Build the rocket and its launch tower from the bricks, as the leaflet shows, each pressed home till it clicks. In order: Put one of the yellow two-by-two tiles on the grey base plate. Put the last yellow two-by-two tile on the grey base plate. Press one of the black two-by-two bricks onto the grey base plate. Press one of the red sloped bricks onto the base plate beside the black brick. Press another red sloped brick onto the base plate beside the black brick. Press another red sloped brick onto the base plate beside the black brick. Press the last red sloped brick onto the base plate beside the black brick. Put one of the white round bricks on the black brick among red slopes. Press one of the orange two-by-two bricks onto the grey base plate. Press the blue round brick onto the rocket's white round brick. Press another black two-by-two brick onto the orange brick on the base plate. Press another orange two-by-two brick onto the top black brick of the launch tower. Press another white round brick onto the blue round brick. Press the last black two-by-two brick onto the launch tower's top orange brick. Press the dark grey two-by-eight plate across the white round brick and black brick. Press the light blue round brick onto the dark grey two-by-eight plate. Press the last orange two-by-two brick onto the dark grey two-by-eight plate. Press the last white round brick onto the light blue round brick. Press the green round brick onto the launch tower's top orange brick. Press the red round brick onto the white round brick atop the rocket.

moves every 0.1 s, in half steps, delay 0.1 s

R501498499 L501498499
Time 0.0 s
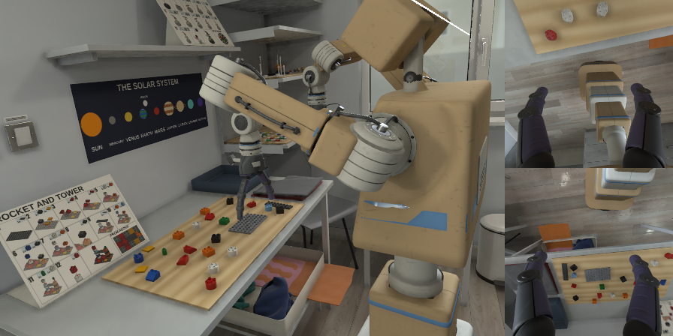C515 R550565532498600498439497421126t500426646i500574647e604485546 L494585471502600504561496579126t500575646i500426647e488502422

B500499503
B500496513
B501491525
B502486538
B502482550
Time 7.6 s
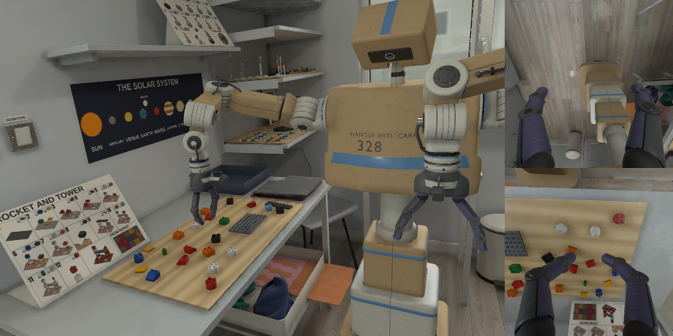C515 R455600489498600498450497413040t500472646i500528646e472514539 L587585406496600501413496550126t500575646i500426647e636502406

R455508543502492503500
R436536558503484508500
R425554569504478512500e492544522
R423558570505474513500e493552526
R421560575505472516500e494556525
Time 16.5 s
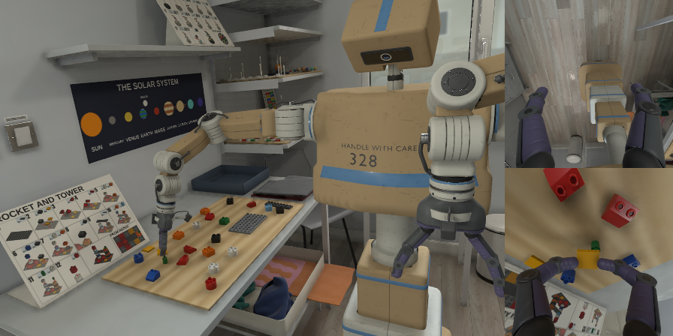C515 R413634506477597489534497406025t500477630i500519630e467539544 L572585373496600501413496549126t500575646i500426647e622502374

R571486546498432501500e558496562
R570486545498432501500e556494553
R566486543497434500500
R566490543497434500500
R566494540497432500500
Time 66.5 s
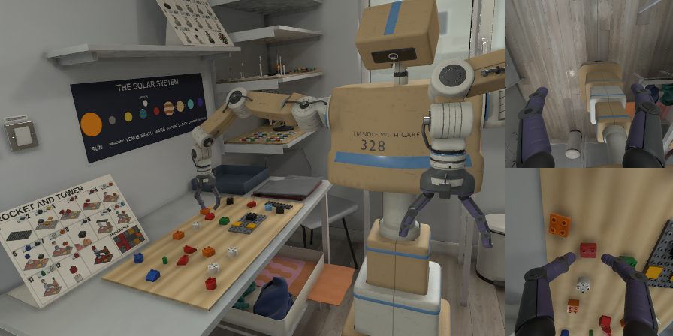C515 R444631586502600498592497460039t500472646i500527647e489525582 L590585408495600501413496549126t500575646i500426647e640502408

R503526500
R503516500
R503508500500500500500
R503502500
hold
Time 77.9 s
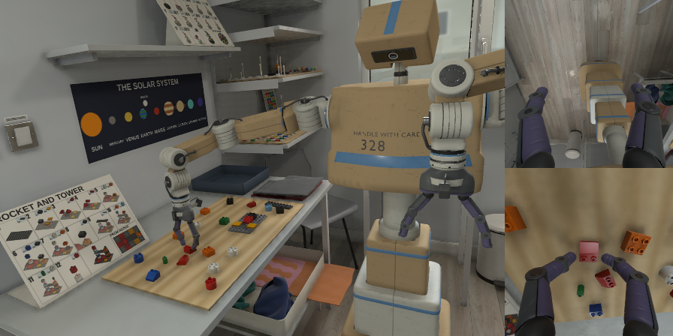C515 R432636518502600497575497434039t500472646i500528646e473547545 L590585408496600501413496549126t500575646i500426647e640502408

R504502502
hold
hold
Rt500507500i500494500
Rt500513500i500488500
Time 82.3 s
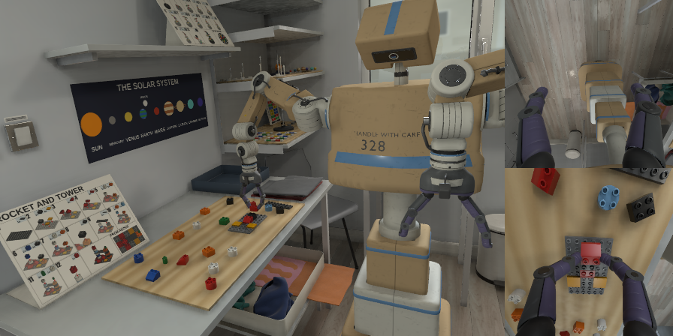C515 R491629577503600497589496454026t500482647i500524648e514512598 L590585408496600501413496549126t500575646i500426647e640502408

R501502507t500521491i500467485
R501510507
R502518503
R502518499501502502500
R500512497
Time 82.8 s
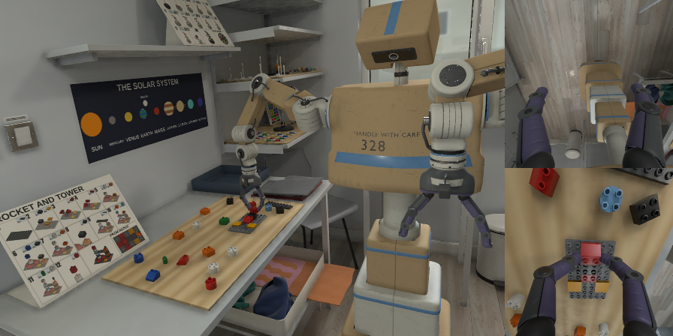C515 R490632578503600498588496453025t500482647i500523648e512514598 L590585408495600501413496549126t500575646i500426647e640502408

R500506497
R502502499
R503500500
hold
hold
hold
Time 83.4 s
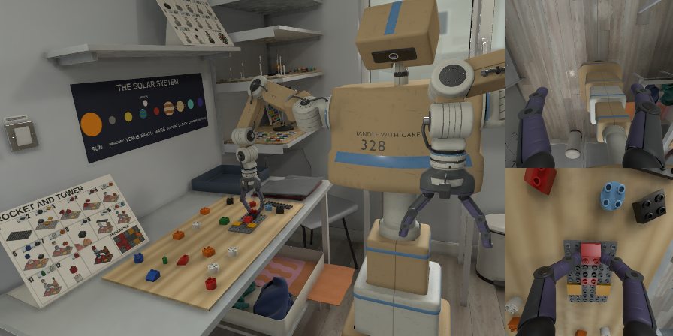C515 R490634577503600499588497452025t500482647i500523648e510516598 L590585408496600501413496549126t500575646i500426647e640502408

R503500500
R502502499499502498500
R500502500
R500502500
R503502500
R503502500i500472488
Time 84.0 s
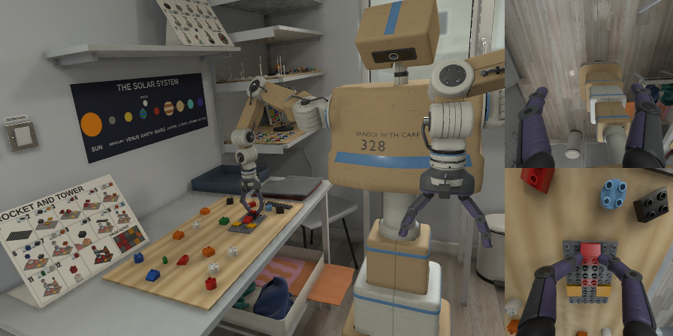C515 R490635577504600498587496452019t500484646i500519647e510517597 L590585408496600501413496549126t500575646i500426647e640502408

R503502500
R503502500
hold
hold
hold
R503494500
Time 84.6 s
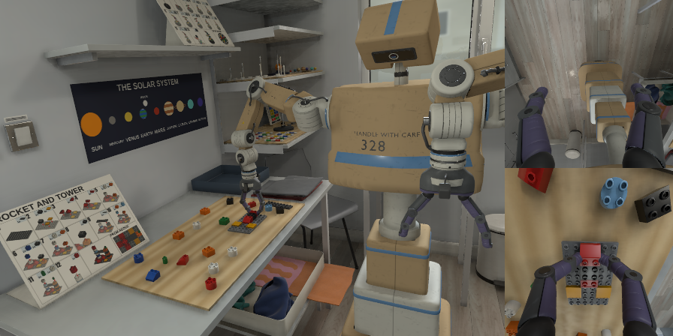C515 R490636577504600498587496452019t500484646i500519647e509517597 L590585408496600501413496549126t500575646i500426647e640502408

R503490500
R504490502
R504490502
hold
hold
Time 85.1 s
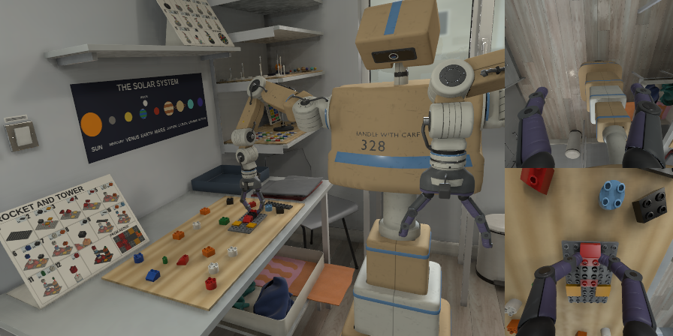C515 R490635577504600498587496452019t500484646i500519647e510516597 L590585408496600501413496549126t500575646i500426647e640502408

hold
R501492502503502500500
R502488503504502499500
R504490502503502498500
hold
hold
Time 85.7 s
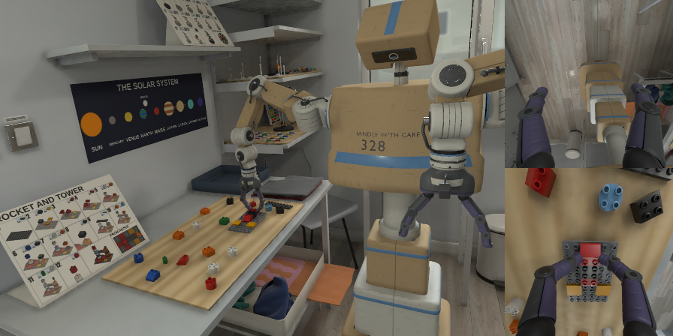C515 R490633577504600500587496451019t500484646i500519647e509515597 L590585408496600501413496549126t500575646i500426647e640502408

hold
R501502502
R501506502
R502508499
R502508499
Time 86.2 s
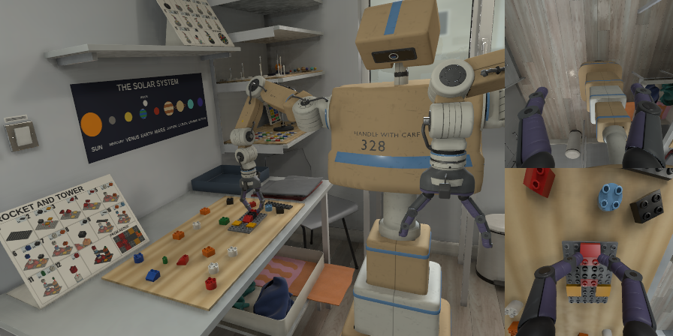C515 R490634577505600500587496450019t500484646i500519647e509516597 L590585408496600501413496549126t500575646i500426647e640502408

hold
R503502500
hold
hold
hold
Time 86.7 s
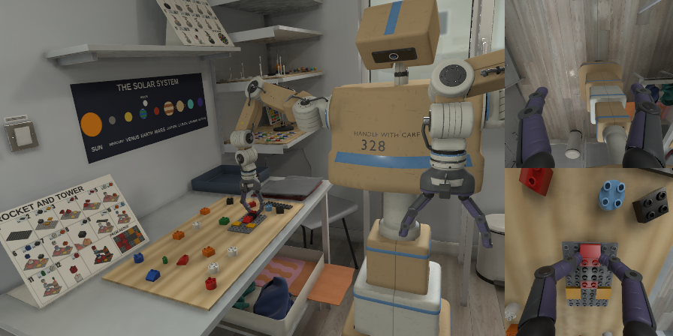C515 R490636577505600500587496450019t500484646i500519647e508517596 L590585408496600501413496549126t500575646i500426647e640502408

hold
Rt500516493i500475490
Rt500505496i500488495
Rt500493499i500502499
Rt500489500i500508500
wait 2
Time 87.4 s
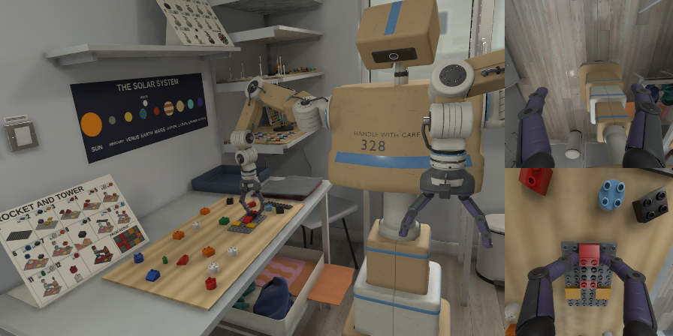C515 R490636577505600500587496450035t500474646i500525646e508517596 L590585408495600501413496549126t500575646i500426647e640502408

hold
hold
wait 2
R501482502
R500468503e512484503
R489464511e516484505
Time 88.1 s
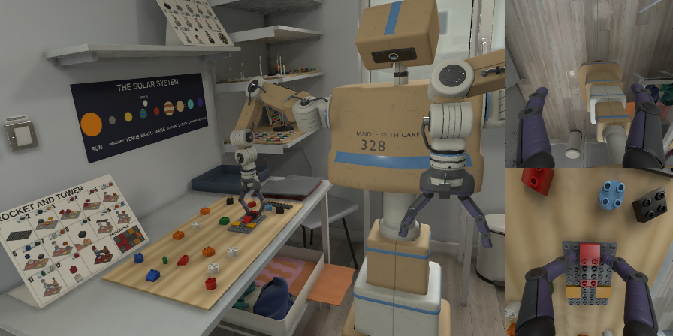C515 R490634577505600500587496450038t500472646i500527647e508517596 L590585408496600501413496549126t500575646i500426647e640502408

R476472518
R476488518
R484500515
R493508508
R500508503
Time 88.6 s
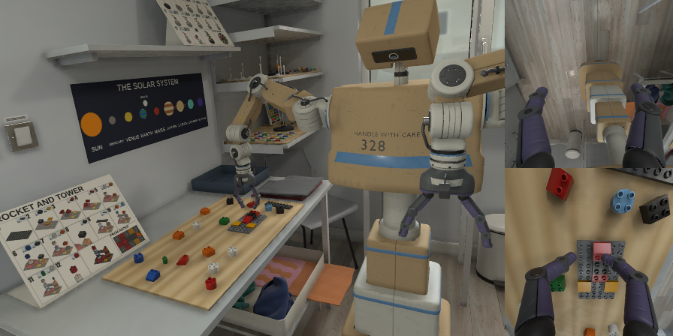C515 R485631581505600500587496450038t500472646i500527647e510514597 L590585408496600501413496549126t500575646i500426647e640502408

R503508500
R503508500
R503510500
R501512502
hold
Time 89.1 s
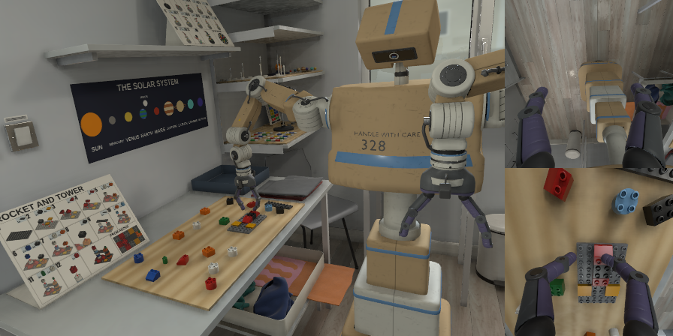C515 R485633581505600500587495451038t500472646i500527646e509516597 L591585408495600501413496549126t500575646i500426647e640502408

R500506500501500502500i500500501
R501504502
hold
R500498500
R500492500
R502484499i500498501
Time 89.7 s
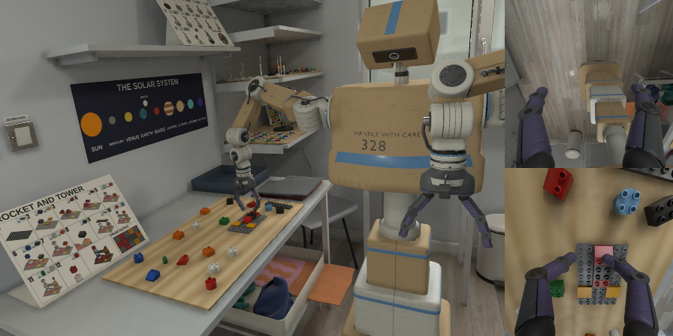C515 R485634581505600500587495451039t500472646i500528646e508516596 L590585408496600501413496549126t500575646i500426647e640502408

R503478500
R503482500i500499500
hold
hold
Ri500501500
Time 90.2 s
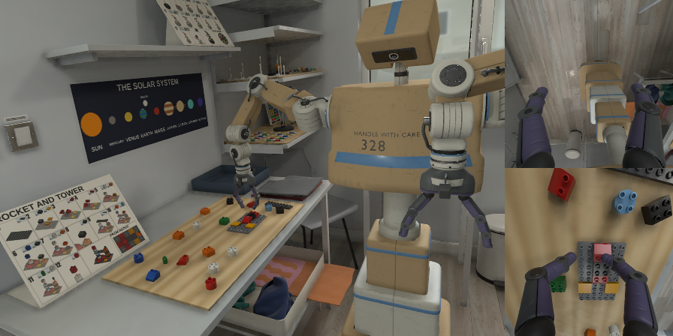C515 R485631581505600500587496451038t500472646i500527647e510514596 L591585408495600501413496549126t500575646i500426647e640502408

R502496503t500499500
R504484512500504500500
R506472524500512500500
R507474532498536501500
R510486535498562501500
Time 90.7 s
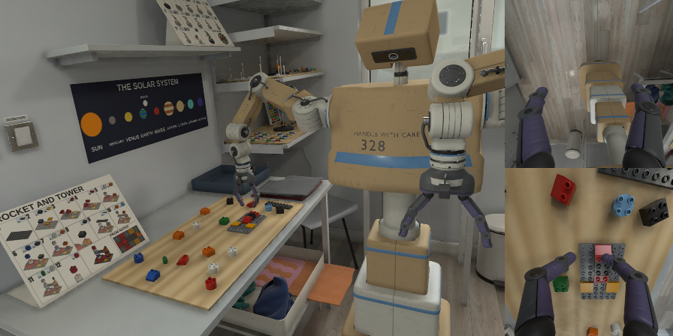C515 R485628584505600500583496445039t500472646i500527647e513512598 L590585408496600501413496549126t500575646i500426647e640502408

R509494534500578503500e529510518
R506496534501584502500e526514518
R506498531501584502500
R506498528500584500500
R505498526500582503500
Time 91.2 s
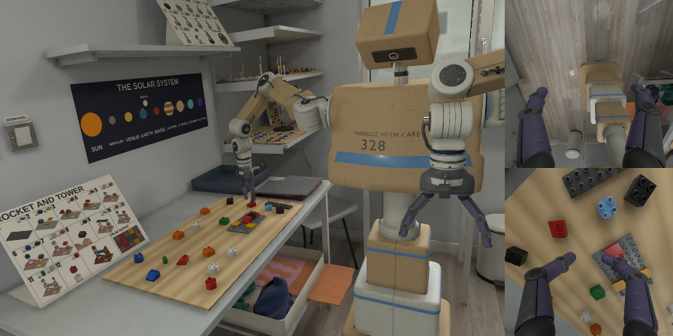C515 R486627591502600498535497407039t500471646i500527647e519514601 L590585408496600501413496549126t500575646i500426647e640502408

R506498528500582503500
R508498529501582502500
R506498528501582502500e507500502
R505500529501584502500e496490495
R505500529501582502500e492488493
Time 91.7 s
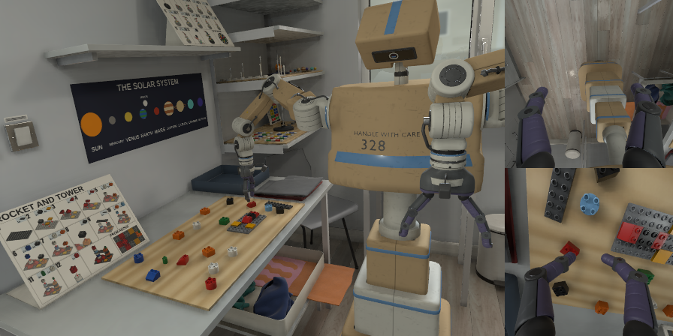C515 R486627598499600497463497407039t500471646i500527647e524516603 L590585408495600501413496549126t500575646i500426647e640502408

R506500531501574502500e498494497
R508500529500564500500e504502502
R506502528500544500500
R507504522500522500500
R505502514501508502500
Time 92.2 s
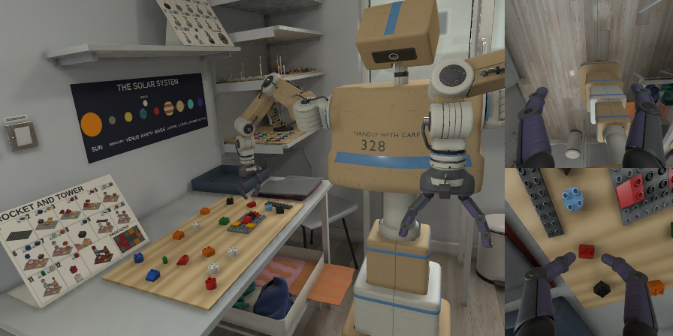C515 R486628606498600499417497444039t500471646i500527647e524515603 L590585408496600501413496549126t500575646i500426647e640502408

hold
hold
R503498500500500500500
R501500502
R500516500500498500500
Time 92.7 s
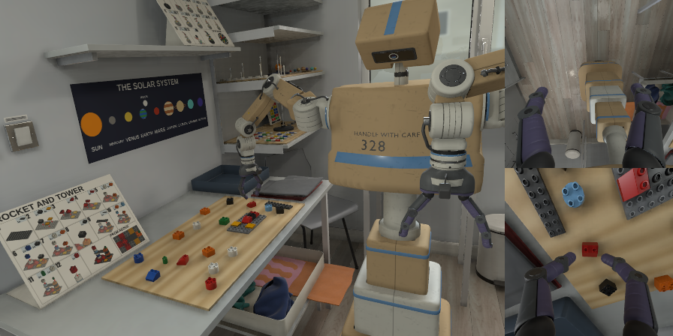C515 R486629608497600500415497448039t500471646i500527647e525516603 L590585408496600501413496549126t500575646i500426647e640502408

R498532501499496498500
R500536500
R501528502
R503518500
R503510500
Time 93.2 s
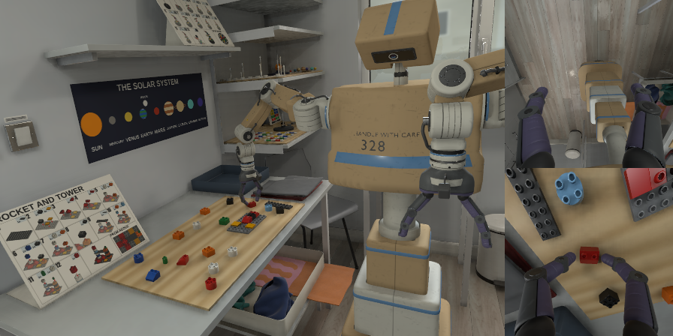C515 R486636608498600499416498446039t500471646i500527647e522521604 L590585408496600501413496549126t500575646i500426647e640502408

hold
hold
hold
Rt500512500i500488500
hold
Rt500512500i500487500
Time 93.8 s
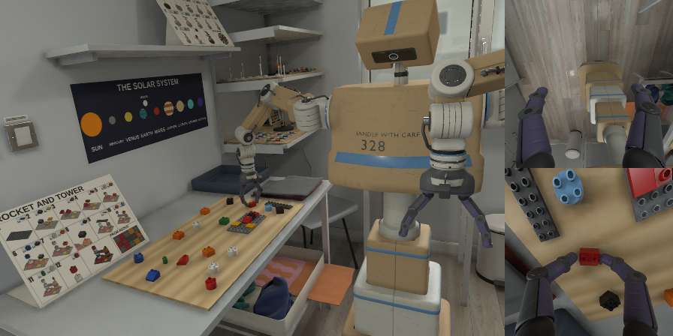C515 R486637608498600499416498446025t500479646i500521647e521522604 L590585408496600501413496549126t500575646i500426647e640502408

Rt500504499i500494498
Rt500509497i500486495
Rt500514495i500480492
hold
Rt500514495i500481493
hold
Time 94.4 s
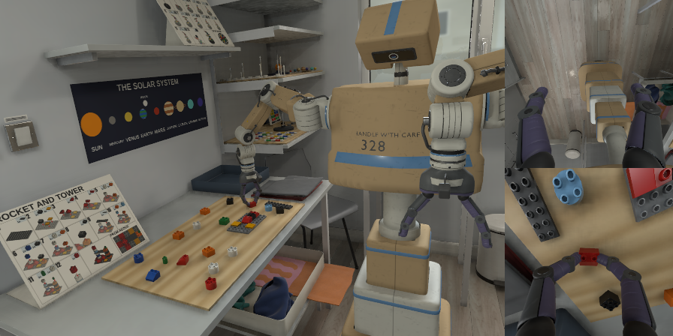C515 R486637608498600499416498446020t500482647i500518647e521522604 L590585408496600501413496549126t500575646i500426647e640502408

hold
R501482494
R498466484498498501500
R492460453498484501500
R484462421498466501500
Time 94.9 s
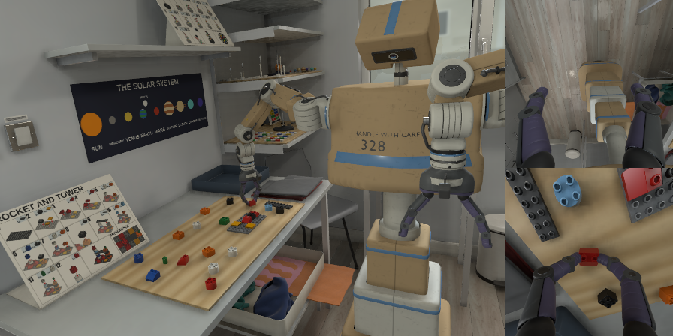C515 R485633605497600499417497445021t500482647i500519648e522518603 L590585408496600501413496549126t500575646i500426647e640502408

R478472400499452498500i500479492
R477478399499446498500
R481484406497450500500
R486488423497460500500
R493494445497478500500
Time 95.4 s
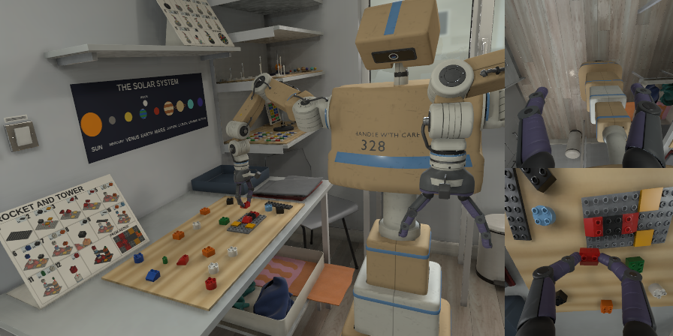C515 R480628583499600497443497418024t500481647i500521648e513514598 L590585408496600501413496549126t500575646i500426647e640502408

R495500464
R499502486500498500500
hold
R503496500
R503496500
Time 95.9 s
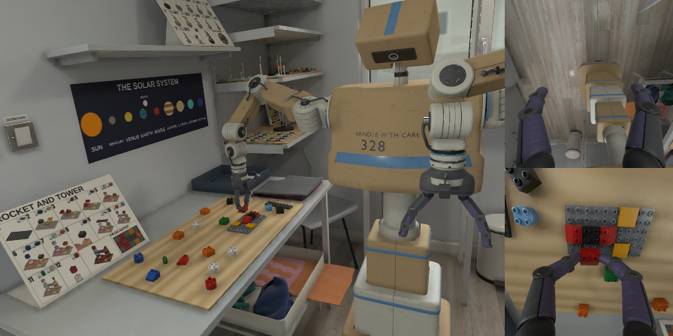C515 R479628574499600497452497412026t500480647i500522648e509515596 L590585408496600501413496549126t500575646i500426647e640502408

R503500500t500517494i500472489
R501512502497500500500t500520491i500467485e495518504
R500524500t500521491
R502526499497500500500
R504518499i500467485
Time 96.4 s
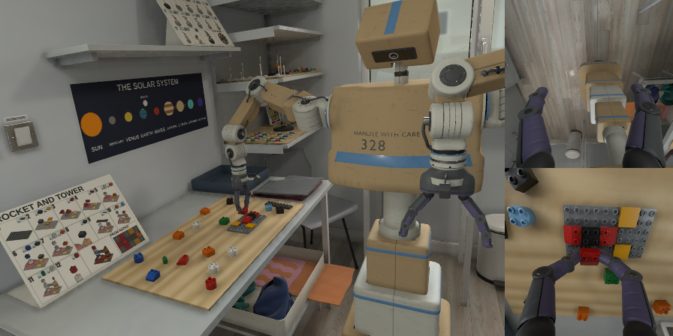C515 R479632574500600495452496412025t500480647i500522648e507518596 L590585408495600501413496549126t500575646i500426647e640502408

R504508499
R504504499
hold
hold
hold
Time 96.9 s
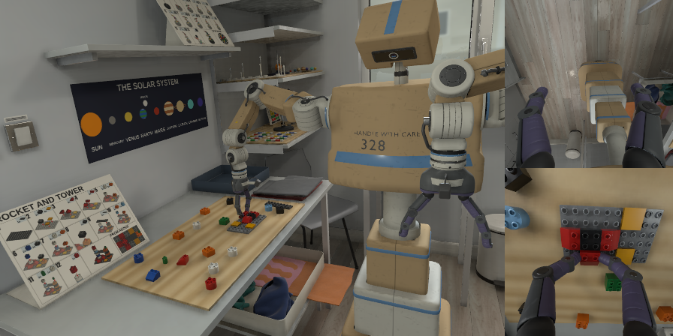C515 R479634574500600495452496412025t500480647i500522648e507519596 L590585408495600501413496549126t500575646i500426647e640502408

R503500500498502501500
R503504500
R503504500
R503504500
R503504500
R503504500
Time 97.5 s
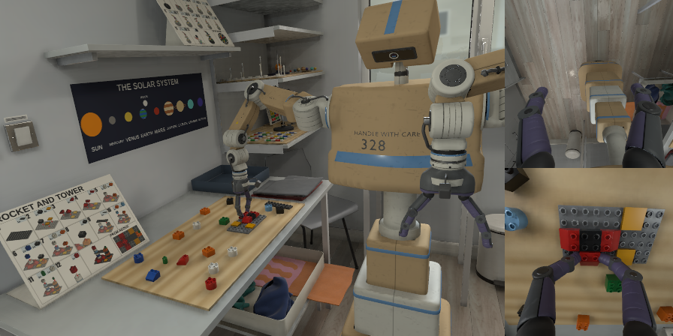C515 R479635574499600494451495413025t500480647i500522648e507520596 L591585408495600501413496549126t500575646i500426647e640502408

hold
hold
R501498502
hold
hold
R503498500
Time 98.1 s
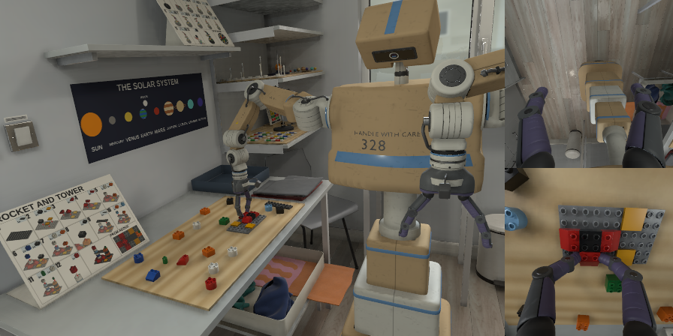C515 R479635574499600494451495413025t500480647i500522648e507520596 L590585408496600501413496549126t500575646i500426647e640502408

R503496500
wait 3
Rt500520493i500468486
Rt500510497i500484495
Rt500499500i500500501
Rt500498500i500502500
Rt500496499i500504499
Rt500492499i500507498
Rt500494499
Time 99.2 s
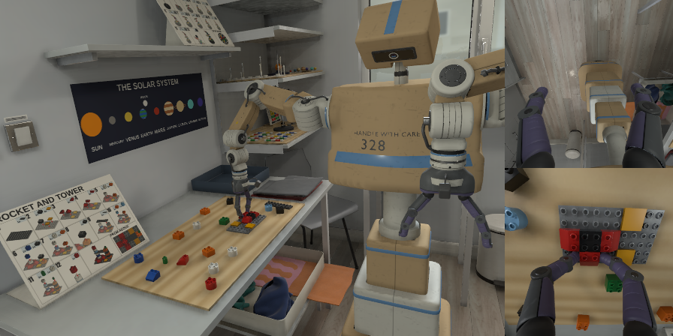C515 R479635574499600494451495413031t500477647i500525648e507520596 L590585408496600501413496549126t500575646i500426647e640502408

Ri500502499
Rt500501500i500499500
Rt500501500i500498500
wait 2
R503486500
R504476505
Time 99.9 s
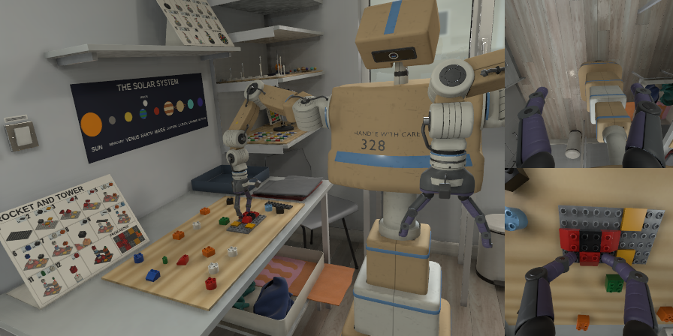C515 R479634574499600494451495413039t500472646i500528647e507519597 L590585408496600501413496549126t500575646i500426647e640502408

R509470518
R513474530
R513486530
R510500523
R505508514
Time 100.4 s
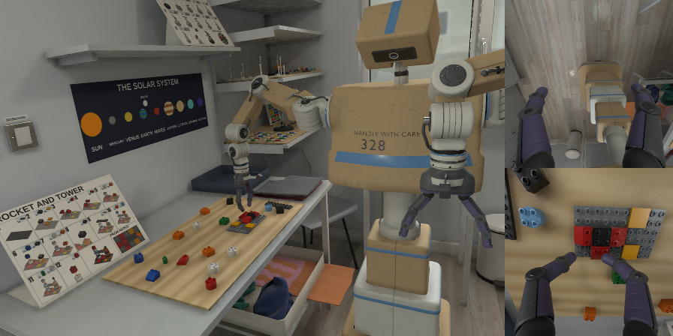C515 R481630579499600494451495413039t500472646i500528647e511515598 L591585408495600501413496549126t500575646i500426647e640502408

R502510503
R502510499
R503508500
R503510500
R503510500
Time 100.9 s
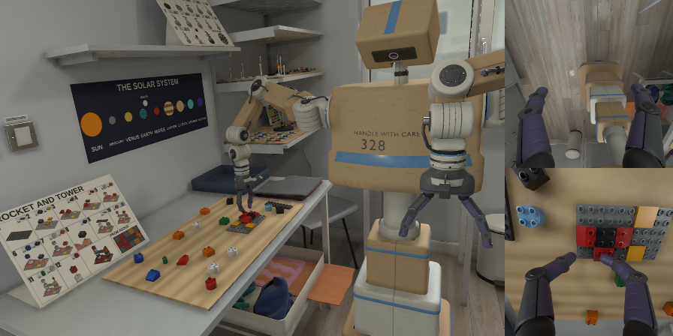C515 R481633580499600494451494413037t500472646i500526646e511517598 L590585408495600501413496549126t500575646i500426647e640502408

R501510502
R501508502i500503501
hold
hold
R507498502i500500501
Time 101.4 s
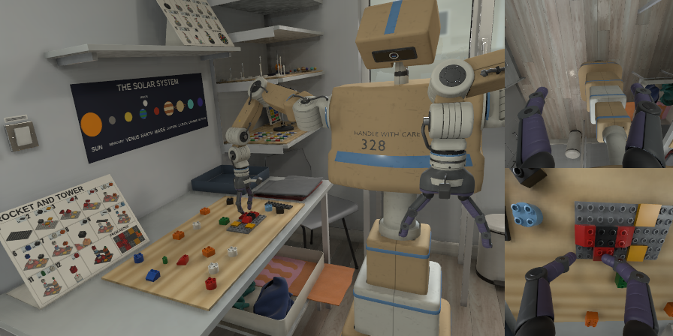C515 R480634580499600494451494413039t500472646i500528646e510518598 L590585408496600501413496549126t500575646i500426647e640502408

R507492502
R507484502i500498501
R504480499
R503484500
R503492500
